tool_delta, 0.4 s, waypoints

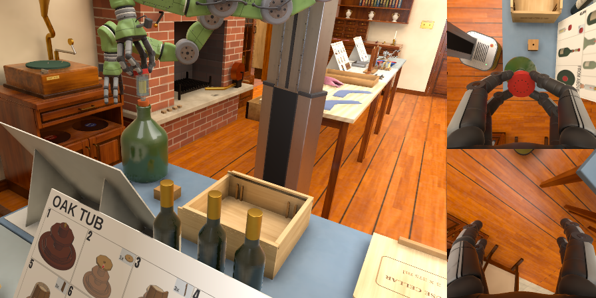R -438 402 1404, 0 100 -1, 11 -1 -99, 126, tips 18 -74 147, 18 74 147, -18 74 147, -18 -74 147. L -245 215 1058, 26 95 -16, -53 0 -85, 24, tips 19 20 146, 18 -21 146, -18 -21 145, -18 20 145. Base. Camera 1336, 2 40 92, 100 -6 0

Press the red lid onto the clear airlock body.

R500500500500500500500 L505500504500489500486t498475489i504537480m504536481r504464480 B500500500
